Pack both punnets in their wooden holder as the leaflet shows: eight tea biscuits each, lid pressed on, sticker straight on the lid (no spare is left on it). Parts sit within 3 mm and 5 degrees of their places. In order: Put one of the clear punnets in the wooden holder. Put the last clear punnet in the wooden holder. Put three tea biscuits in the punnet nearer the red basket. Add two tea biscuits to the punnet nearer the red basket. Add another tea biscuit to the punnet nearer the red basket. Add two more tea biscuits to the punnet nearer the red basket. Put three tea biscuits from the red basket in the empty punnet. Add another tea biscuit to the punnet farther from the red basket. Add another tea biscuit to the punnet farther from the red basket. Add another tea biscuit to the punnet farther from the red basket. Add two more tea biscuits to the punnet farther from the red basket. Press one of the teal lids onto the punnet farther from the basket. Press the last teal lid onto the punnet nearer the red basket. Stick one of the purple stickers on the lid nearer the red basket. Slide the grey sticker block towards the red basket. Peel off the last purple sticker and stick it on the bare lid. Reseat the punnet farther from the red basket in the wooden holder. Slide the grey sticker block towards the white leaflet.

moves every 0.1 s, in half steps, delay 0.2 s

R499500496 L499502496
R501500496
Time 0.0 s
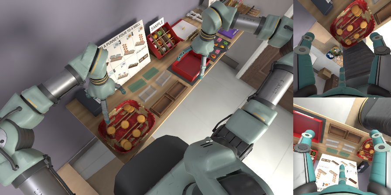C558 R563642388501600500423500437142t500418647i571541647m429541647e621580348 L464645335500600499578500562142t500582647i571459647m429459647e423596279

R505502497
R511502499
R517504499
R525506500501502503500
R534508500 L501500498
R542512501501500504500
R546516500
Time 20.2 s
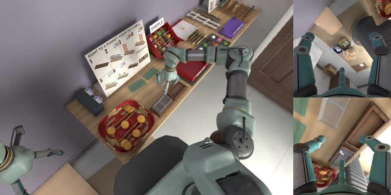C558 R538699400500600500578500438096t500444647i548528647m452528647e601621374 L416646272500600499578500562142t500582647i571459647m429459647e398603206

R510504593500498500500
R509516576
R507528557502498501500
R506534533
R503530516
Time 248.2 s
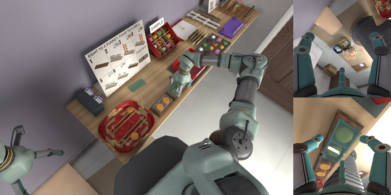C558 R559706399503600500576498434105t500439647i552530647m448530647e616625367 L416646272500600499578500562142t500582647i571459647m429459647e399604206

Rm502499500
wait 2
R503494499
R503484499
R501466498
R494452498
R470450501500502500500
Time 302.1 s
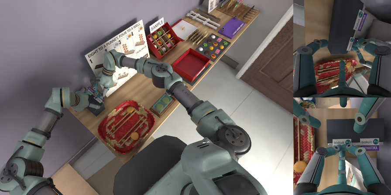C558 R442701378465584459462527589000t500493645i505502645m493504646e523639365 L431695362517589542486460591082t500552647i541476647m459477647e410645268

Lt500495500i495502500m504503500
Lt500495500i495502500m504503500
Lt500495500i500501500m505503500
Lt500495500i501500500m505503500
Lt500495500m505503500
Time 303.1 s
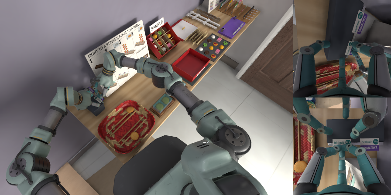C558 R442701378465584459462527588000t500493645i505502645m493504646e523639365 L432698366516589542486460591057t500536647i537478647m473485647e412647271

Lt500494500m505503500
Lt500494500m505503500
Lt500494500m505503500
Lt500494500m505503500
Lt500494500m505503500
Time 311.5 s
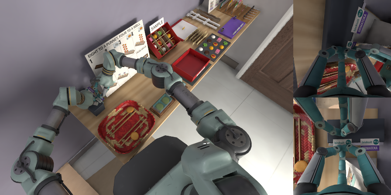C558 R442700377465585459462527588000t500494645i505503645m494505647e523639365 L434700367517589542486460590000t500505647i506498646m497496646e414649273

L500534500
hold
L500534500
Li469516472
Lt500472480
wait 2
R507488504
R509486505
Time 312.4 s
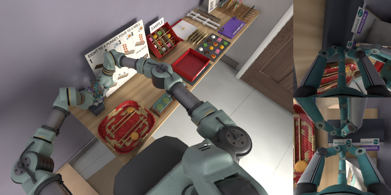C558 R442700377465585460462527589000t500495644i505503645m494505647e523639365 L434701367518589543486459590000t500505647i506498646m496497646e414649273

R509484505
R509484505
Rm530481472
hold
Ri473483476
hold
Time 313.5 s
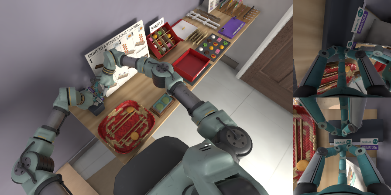C558 R442699377465584459462527588000t500495644i506503646m498504646e523639365 L434701367518589543486459590000t500505647i506498646m496497646e414649273

R505492504t500513492i480488485m518488485
R505492504t500514491i479488484m519487484
R505492504t500515491i478487483m520487483
Rt500514492i480488485m518488485
Rt500515491i479487483m519488484
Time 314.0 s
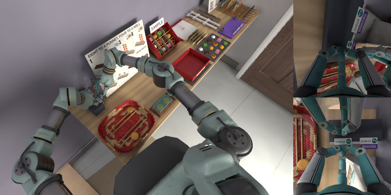C558 R443697378465584460462526589000t500495645i505504646m497502645e524637366 L434701367517589543486459590000t500505647i506498646m496497646e414649273

Ri478487482m520488483
Rt500516490i477486482m521487483
Rt500517489i477486481m522487481
Rt500518489i476485480
Rt500518488i475485479m523486480
R500506500t500519487i474484477m524486478
R499506502t500520487i473484477m525485478
R499506502t500520486i473483475m525485476
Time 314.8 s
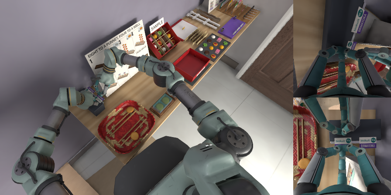C558 R443697378465584460462527589000t500495645i505504646m498502645e524637366 L434701367517589543486459590000t500505647i506498646m496497646e414649273

Rt500521486i472483475m526484476
hold
hold
R506504496499500502500t500519487i474484477m524486478
R509502492499498502500t500507494i486491488m511493489
R514502488497496503500t500491500i505502498m492504499
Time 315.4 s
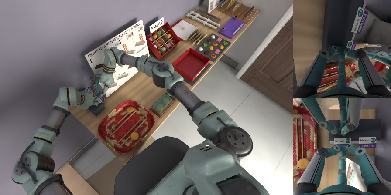C558 R443697378465584460462527589000t500495645i505504646m498502645e523638365 L434701367517589543486459590000t500505647i506498646m496497646e414649273

R518504485494496504500t500483502i514508501m483509502
R515510486i514508502m484509503
R510516488495498503500m488507503
R504518495
R501520496497500501500
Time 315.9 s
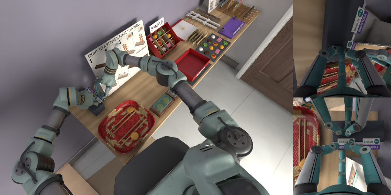C558 R445697376464583457460527587019t500481646i515509646m486508646e528638368 L434701367517589543486459590000t500505647i506498646m496497646e414649273

R501520498
R501520498499500502500
hold
hold
hold
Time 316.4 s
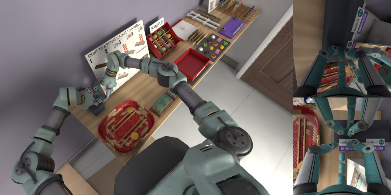C558 R445700375463582456459528587029t500478647i519512647m481511647e528641368 L434701367517589543486459590000t500505647i506498646m496497646e414649273

R502504501
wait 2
R500504500t500505500i496497500m505497500
hold
Rt500505500i496497500
R500502500t500505500i496498500m505497500
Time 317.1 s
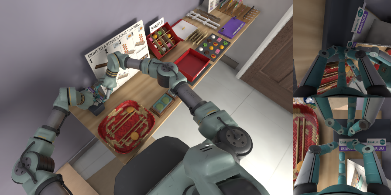C558 R445701375463582456459528587023t500481647i517510647m483510647e528641368 L434701367517589543486459590000t500505647i506498646m496497646e414649273

Rt500505500i496498500m505497500
R500500500t500505500i496498500m505497500
Rt500505500i495497500m505497500
Rt500505500i495497500m505497500
Rt500505500i495497500m505497500
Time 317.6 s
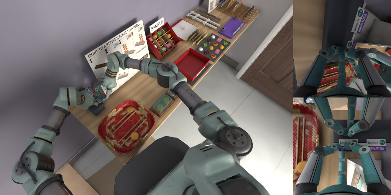C558 R445701375463582456459528587009t500488647i512507647m490506647e528641368 L434701367517589543486459590000t500505647i506498646m496497646e414649273

Rt500505500i495497500m506497499
R502504501t500501499i499499499m503499498
Rt500510494i487493492m515491490
Rt500520486i476487480m527484478
Rt500521487i476487481m527483478
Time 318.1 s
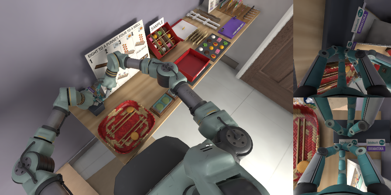C558 R445701375463582456459528587001t500492647i507503646m492505647e528641368 L434701367517589543486459590000t500505647i506498646m496497646e414649273

Rt500518489i478489483m525485480
Ri479489484m524486481
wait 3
R501500503
hold
hold
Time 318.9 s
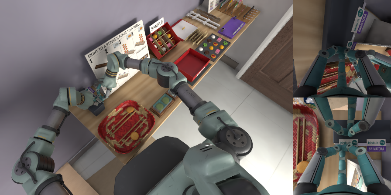C558 R445701375463582456459528587000t500493646i506502645m494504647e528641368 L434701367517589543486459590000t500505647i506498646m496497646e414649273

R503498503t500521486i475486479m528483476
R503496503t500523484i472485476m531482472
Rt500524483i471484474m532481470
hold
Rt500524483
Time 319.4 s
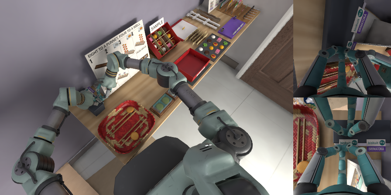C558 R445701375463582456459528587000t500494645i505502645m494504647e528641368 L434701367517589543486459590000t500505647i506498646m496497646e414649273

hold
hold
R503494503
hold
R505492504
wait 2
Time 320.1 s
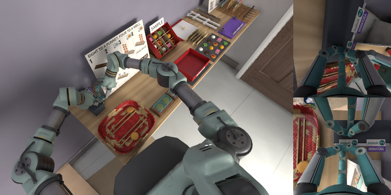C558 R445701375463582456459528587000t500494645i505502645m494504647e528641368 L434701367517589543486459590000t500505647i506498646m496497646e414649273

hold
R504492506
R504490506
hold
hold
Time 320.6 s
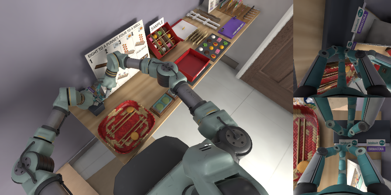C558 R445701375463582456459528587000t500494645i505503645m494505647e529641368 L434701367518589543486459590000t500505647i506498646m496497646e414649273

hold
R504488506499500502500
R504486506
hold
hold
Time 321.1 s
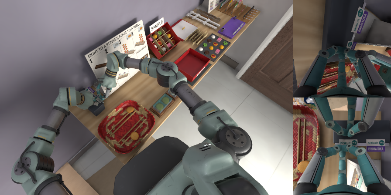C558 R445700375463582456459528587000t500494645i504503645m494505647e529641368 L434701367518589543486459590000t500505647i506498646m496497646e414649273

hold
L502538501
L502542501
R504486506 L500546500
R504484506 L500550500
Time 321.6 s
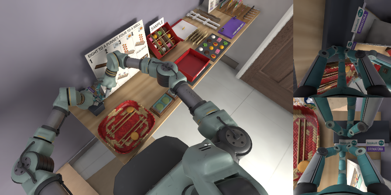C558 R445700375463582456459528587000t500494645i504503645m493505647e529641368 L434701367518589543486459590000t500505647i506498646m496497646e414649273

R502482507
R502482507
Lm532519472
Rm533480468
hold
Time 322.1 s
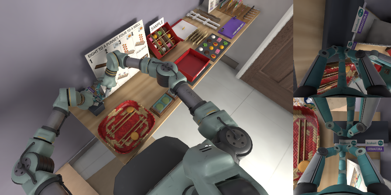C558 R445699375463582456459528587000t500495645i504504645m493505648e528640368 L434701367518588543486459590000t500506647i506499645m496498645e414649273

hold
R502484507
R502482507
R501480509
R501480509
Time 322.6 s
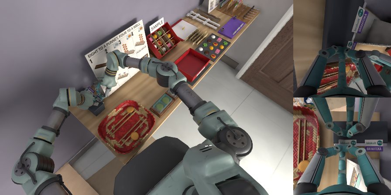C558 R445699375463582456459528587000t500495645i503504644m492505648e528640368 L434701367518588543486459590000t500506647i506499645m496498645e414649273

hold
hold
Ri475482475
hold
hold
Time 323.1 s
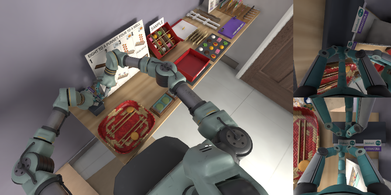C558 R444698375463582456459528587000t500495645i502505644m491503648e527640367 L434701367518588543486459590000t500506647i506499645m496498645e414649273

Rt500518488i479486482m528486477
Rt500516490i482488485m526487480
hold
R499506502
R497508501
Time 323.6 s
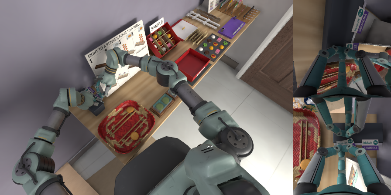C558 R445696376463582456459528587000t500494645i503503644m492503647e527638368 L434701367517588544486458590000t500506647i506499645m496498645e414650273

hold
hold
hold
R503498503498502499500
R506490502498504499500
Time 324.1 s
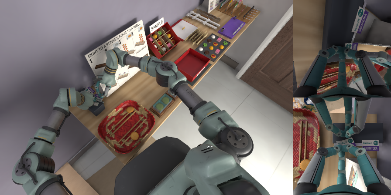C558 R444696376463582456459528587000t500494645i504504645m492503647e527639367 L434701367517588544486458590000t500506647i506499645m496498645e414650273

R508480502500506500500
R512476502500508500500
R518472495500510500500 L500542500
R525472489500512500500 L500534500
R533472481500514500500 L498524499
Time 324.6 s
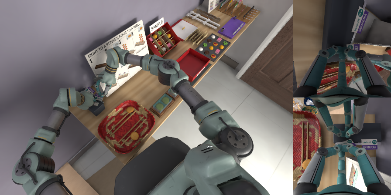C558 R445693376462582457461528588000t500494645i504504645m492503647e530637369 L434701367517588544486458590000t500506647i506499645m496498645e414650273

R539472477500514500500 L497512497
R537476476498512499500e560492521 L497500495
R529482480497508501500 L497490495m532519471
R518490485 L498478493m532519470
R510496488500502500500 L498470493
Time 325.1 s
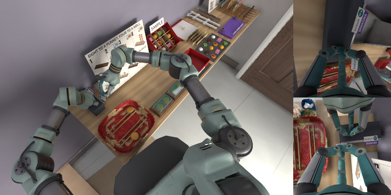C558 R451688373458582461469528591000t500494645i504504645m492503647e543634375 L434701367517589542486460590000t500506647i506498645m496497646e414649273

L498464493
R504498495 L500470494
L499480496
hold
hold
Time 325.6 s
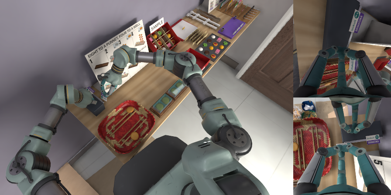C558 R453686371457582461471529591000t500494645i504504645m492503647e547634376 L433695366517589542485460590000t500505647i506498646m497496647e412645272

hold
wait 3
R502500494
R502498494 L501502496
R502498494
hold
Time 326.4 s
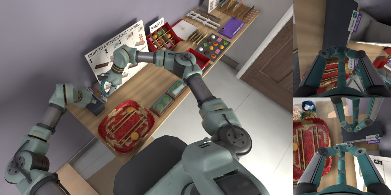C558 R453686371457582461471529591000t500494645i504504645m492503647e547633376 L433694366517589542486460591000t500505647i506498646m497496647e412644272

hold
hold
R503500497498502499500
R506500496497506497500
R511498493494512494500
R516498488491516489500
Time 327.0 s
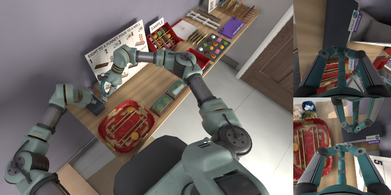C558 R453686371457581461472530591000t500494645i504504645m492503647e547633376 L433694366517589542486460591000t500505647i506498646m497496647e412644272

R523496486486524485500
R528496484481530479500
R535496482476538476500
R540494479474544471500
R549494478471552466500
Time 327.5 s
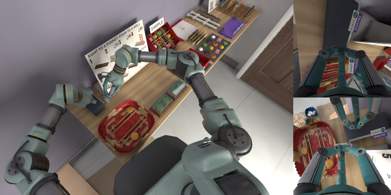C558 R458685369460582460491541591000t500494645i504504645m492503647e551632377 L433694366517589542486460591000t500505647i506498646m497496647e412644272

R553492479469558461500
R559492479466562455500
R562492482465566453500
R564492485465568451500
R565492487466570449500
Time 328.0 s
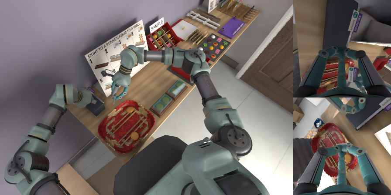C558 R468684365465583457537555575000t500494645i504503645m492503647e558630378 L433694366517589542486460591000t500505647i506498646m497496647e412644272

R566494490468570450500
R568496492470570448500
R568496497470570448500
R566496498471568447500
R565496500473568447500
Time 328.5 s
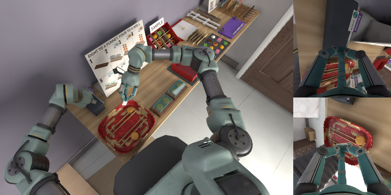C558 R482682364472584453582546533000t500494645i504503645m492503647e567627379 L433694366517589542486460591000t500505647i506498646m497496647e412644272

R565498502475568446500e530480499
R564500504475570446500e528480498
R566500504478570445500
R563502506478570445500t500518489i479487483m527486479
R562502509480568443500
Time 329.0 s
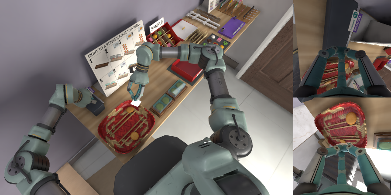C558 R495682364480584449598514484000t500494645i504503645m492503647e575624379 L433695366517589542486460591000t500505647i506498646m497496647e412645272

R561504511480568443500t500520487i477485480m530485475
R561506511483568442500t500519487i478486481m529485476
R561506513485568441500t500517489i481488484m526487480
R559508513485568441500
R558510514487568441500
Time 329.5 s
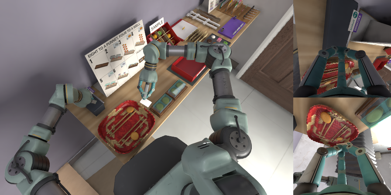C558 R507682366488583446577474442000t500494645i504503645m492503647e581622378 L433694366517589542486460591000t500505647i506498646m497496647e412645272

R557512512488568439500
R555514513490568440500
R550514514492568439500
R550516514492568439500
R548516513495568437500
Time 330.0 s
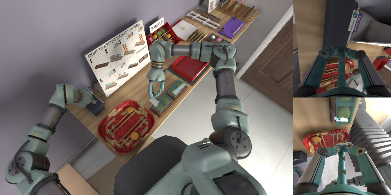C558 R518684369495582443532448421000t500494645i504503644m492503647e585621377 L433694366517589542486460591000t500505647i506498646m497496647e412645272

R546518513495566437500
R544520514497566438500
R541522515497566436500
R539522515499566437500
R536524513501564437500e482496503
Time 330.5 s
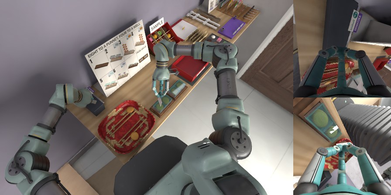C558 R528687373503580440465445424000t500494645i504503644m492503647e587621377 L433694366517589542486460591000t500505647i506498646m497496647e412645272

R532526512502562440500
R528524511503556444500
R523524507504550449500
R519522506504544455500
R514520502505538459500
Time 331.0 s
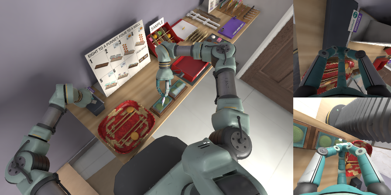C558 R533691375510578438423467446000t500494645i504503644m492503647e585621377 L433694366517589542486460591000t500505647i506498646m497496647e412645272

R512516502504532468500
R508514501504524474500
R506510500502518482500
R503508499502512488500
hold
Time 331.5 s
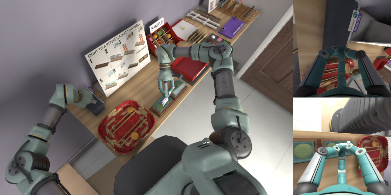C558 R536695376514577437407489465000t500494645i504503644m492503647e583622378 L433694366517589542486460591000t500505647i506498646m497496647e412645272

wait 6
R499500496
hold
hold
hold
R501502498
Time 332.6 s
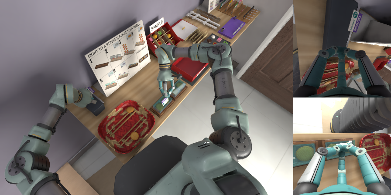C558 R536695376514576437405492469000t500494645i504503644m492503647e583622378 L433694366517589542486460591000t500505647i506498646m497496647e412645272

R501506498501502498500
R499510497
R499512497
R499512497500502500500
R499512497
R496510499502502501500
R496508501
